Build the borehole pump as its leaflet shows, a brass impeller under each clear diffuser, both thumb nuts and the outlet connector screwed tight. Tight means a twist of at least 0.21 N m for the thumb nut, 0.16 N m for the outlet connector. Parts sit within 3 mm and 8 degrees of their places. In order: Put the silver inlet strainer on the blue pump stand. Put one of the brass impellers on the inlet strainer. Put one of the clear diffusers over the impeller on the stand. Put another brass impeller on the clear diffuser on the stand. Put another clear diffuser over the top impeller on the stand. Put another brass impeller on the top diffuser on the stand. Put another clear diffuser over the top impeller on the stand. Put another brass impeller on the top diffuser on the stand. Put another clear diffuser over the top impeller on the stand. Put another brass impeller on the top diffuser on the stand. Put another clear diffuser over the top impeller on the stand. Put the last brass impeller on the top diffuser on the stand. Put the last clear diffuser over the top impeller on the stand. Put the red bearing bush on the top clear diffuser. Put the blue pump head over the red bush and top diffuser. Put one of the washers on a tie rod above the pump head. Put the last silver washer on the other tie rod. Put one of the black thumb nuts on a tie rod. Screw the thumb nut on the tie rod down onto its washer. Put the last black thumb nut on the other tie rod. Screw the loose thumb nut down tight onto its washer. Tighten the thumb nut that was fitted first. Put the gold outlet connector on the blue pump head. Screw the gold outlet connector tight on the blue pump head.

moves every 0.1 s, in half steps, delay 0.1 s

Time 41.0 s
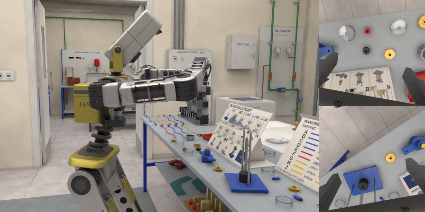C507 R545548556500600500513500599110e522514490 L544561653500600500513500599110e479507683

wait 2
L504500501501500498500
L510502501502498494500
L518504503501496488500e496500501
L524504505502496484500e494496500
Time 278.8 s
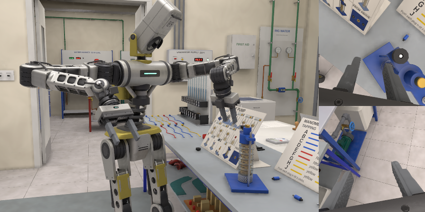C507 R476554464546569445423500436065e383505514 L577554548529592528570500429039e587494599

L501496506496462505500
L500496504496462505500
L502496504495464503500e505496509
L502496504495464503500
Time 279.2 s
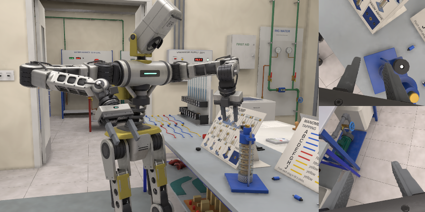C507 R476554464546569445423500436065e383505514 L577553549517594531587500451039e588494601

L502496504495464503500
L502496504495464503500
L502496504492464502500
L502496504492464502500
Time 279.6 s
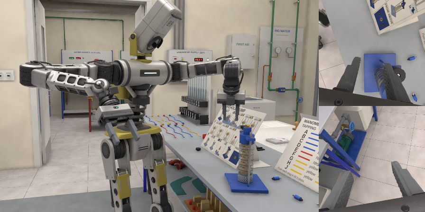C507 R476555464546569445423500436065e383504514 L578552549507595530597500477039e589495603

L502496504494464501500
L503496501494462501500
L503496501494462501500
L504496503493464499500e506494517
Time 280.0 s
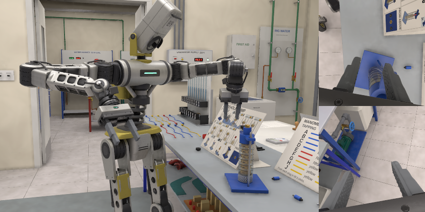C507 R476554464546569445423500436065e383504514 L578551550498597525600500506039e591495607

L502496504495464498500
L503494501495464498500
L503494501493464499500
L505496502492464497500
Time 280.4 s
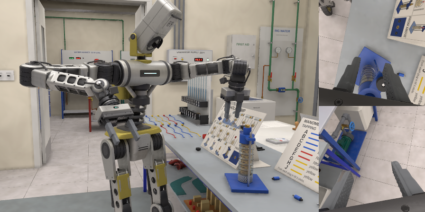C507 R476554464546569445423500436065e383505514 L579550550493598520595500533039e592495611

L505496502494464496500
L504496500495464498500
L504496500495464498500
L505496502495464496500e504492516
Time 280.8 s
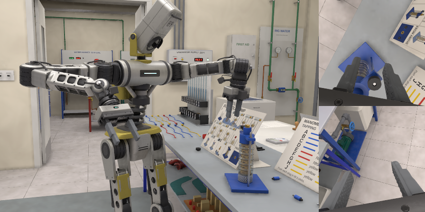C507 R476554464546569445423500436065e383505514 L580549551491599513582500557039e594495615

L506496499495462496500
L507500496495462496500
L510504493495464496500
L515508490495464496500
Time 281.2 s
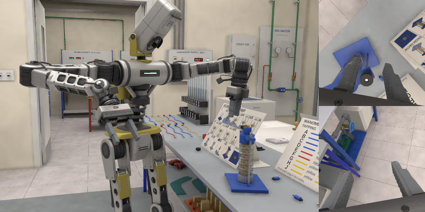C507 R476554464546569445423500436065e383505514 L581549550492599507562500578039e594494618

L518510486495464494500
L519512484496464493500
L518514482497464495500
L518514482497464495500
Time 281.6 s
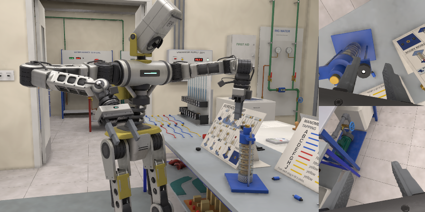C507 R476554464546569445423500436065e383505514 L585552546495600502539500592039e594495617

L519514481499464494500
L519514481499466494500
L517512485499468494500
L512508489498476496500
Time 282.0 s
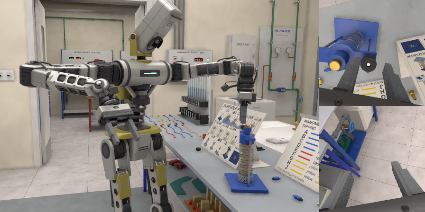C507 R476554464546569445423500436065e383505514 L589555543499600501513499599039e594496614

L508506494498486496500
hold
hold
hold
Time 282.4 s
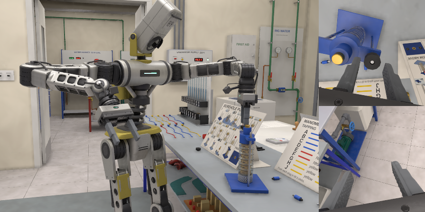C507 R476554464546569445423500436065e383505514 L590555542500600500507500600039e594496614

L500502500
L500506500
L498516501
L498524501
L500522500
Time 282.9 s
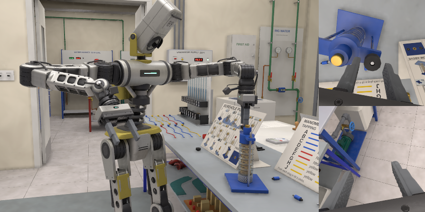C507 R476554464546569445423500436065e383505514 L590558542500600500507500600039e594498614

L500516500
L500510500
hold
hold
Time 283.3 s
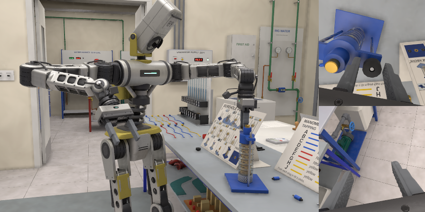C507 R476554464546569445423500436065e383505514 L590561542500600500507500600039e594499614

L500498500500500500474
hold
hold
hold
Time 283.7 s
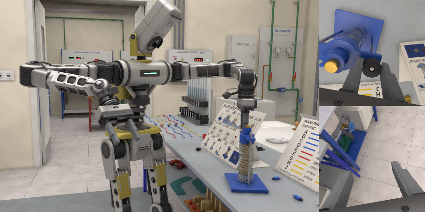C507 R476554464546569445423500436065e383505514 L590561542500600500507500600029e594499614

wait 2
L500500500500544500500
L500500500500588500500
L500500500500604500500e500498500
L500500500500604500500
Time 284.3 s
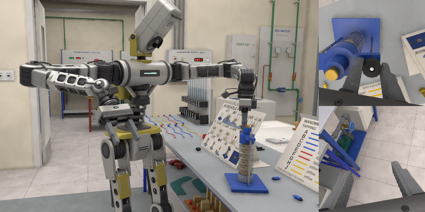C507 R476554464546569445423500436065e383505514 L590561542500600500547500588029e594499614

L500500500500604500500
L500500500500604500500
L500500500500604500500e500500500
L500500500500604500500
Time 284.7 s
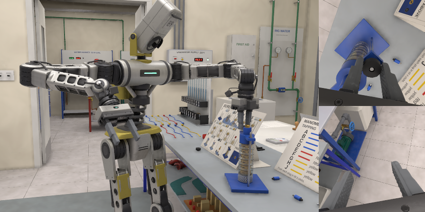C507 R476554464546569445423500436065e383504514 L590561542500600500596500529029e594500614

L500500500500604500500
L500500500500604500500e500502500
L500500500500604500500
L500500500500604500500
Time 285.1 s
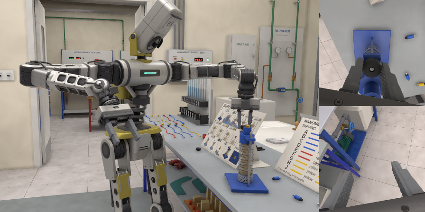C507 R476554464546569445423500436065e383504514 L590561542500600500588500453029e594500614

L500500500500604500500e499496498
L500500500500604500500
L500500500500604500500
L500500500500606500500
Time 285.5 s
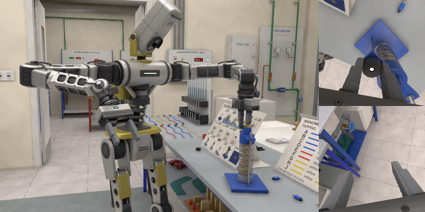C507 R476555464546569445423500436065e383505514 L590561542500600500529500404029e594501614

L500500500499606498500
L500500500499604498500e500496500
L500500500500604500500
L500500500500604500500
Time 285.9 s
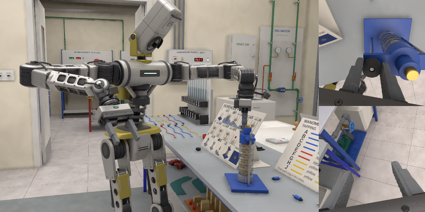C507 R476554464546569445423500436065e383505514 L590561542500600500453500412029e594501614

L500500500500604500500
L500500500500600500500e500500500
L500500500500582500500
L500500500500560500500
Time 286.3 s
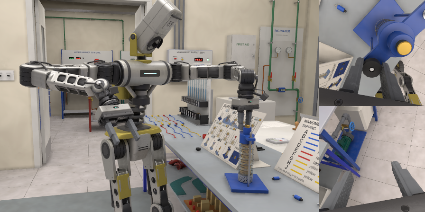C507 R476554464546569445423500436065e383504514 L590561542500600500405500468029e594502614

L500500500500532500500
hold
L500500500500502500500
hold
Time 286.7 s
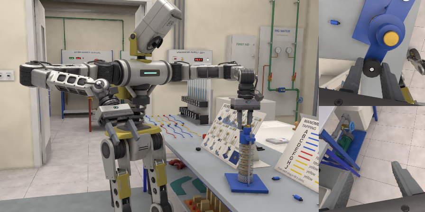C507 R476554464546569445423500436065e383504514 L590561542500600500401500488029e594502614

hold
L500500500500500500514
L500500500500500500508
hold
hold
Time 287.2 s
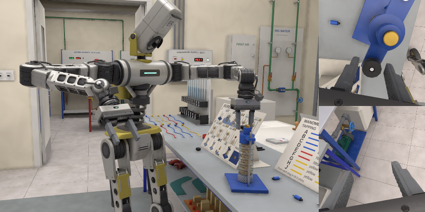C507 R476554464546569445423500436065e383504514 L590561542500600500401500488037e594502614

L500500500500492500500
L500500500500454500500
L500500500500414500500e499492498
L500500500500396500500
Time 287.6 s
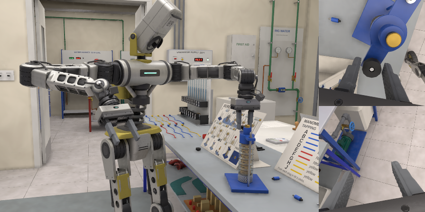C507 R476554464546569445423500436065e383505514 L590561542500600500406500465037e594501614

L500500500500392500500
L500500500500392500500
L500500500500392500500e500498500
L500500500500392500500
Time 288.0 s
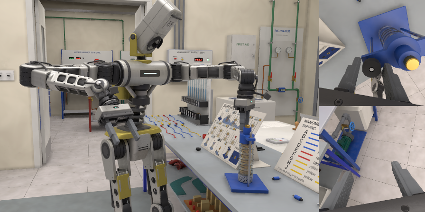C507 R476554464546569445423500436065e383505514 L590561542500600500460500408037e594501614

L500500500500392500500e499492498
L500500500500392500500
L500498500500392500500
L500500500500392500500
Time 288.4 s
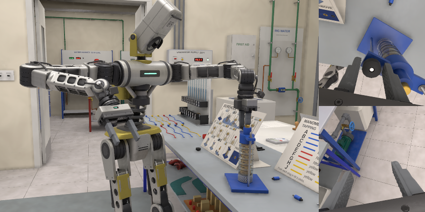C507 R476555464546569445423500436065e383505514 L590561542500600500539500408037e594501614

L500502500500390500500e500498500
L500500500500390500500
L500500500500392500500
L500500500500392500500e499496498
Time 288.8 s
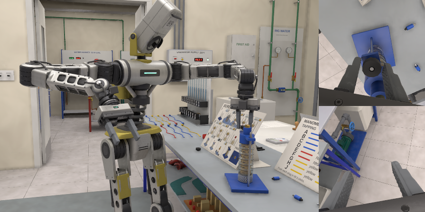C507 R476554464546569445423500436065e383504514 L590561542500600500594500467037e594501614

L500500500500392500500
L500500500500392500500e499494498
L500500500501392502500
L500498500498392501500
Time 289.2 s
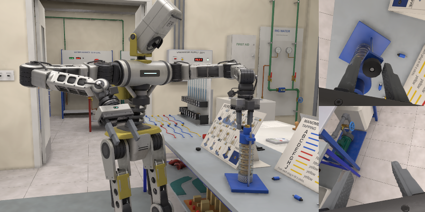C507 R476554464546569445423500436065e383505514 L590561542501600500589499546037e594500613

L500500500500392500500e500496504
L500500500500392500500
L500500500500392500500
L500500500500392500500e499492498
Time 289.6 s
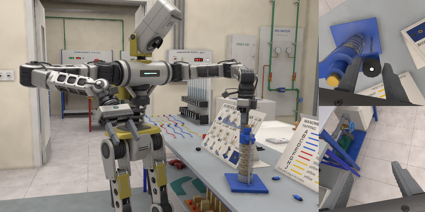C507 R476555464546569445423500436065e383505514 L590561542500600500528500596037e594499613

L500500500500396500500
L499498498500414500500
L500502500500438500500
L500502500500468500500
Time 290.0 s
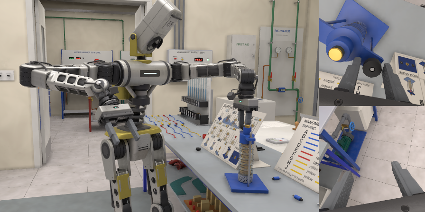C507 R476554464546569445423500436065e383505514 L590561542500600500459500591037e594498613

L500500500500490500500
hold
L500500500500500500476
hold
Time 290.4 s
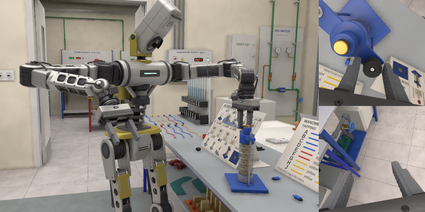C507 R476554464546569445423500436065e383505514 L590561542500600500451500587037e594499613

hold
hold
L500500500500508500500
L500500500500546500500
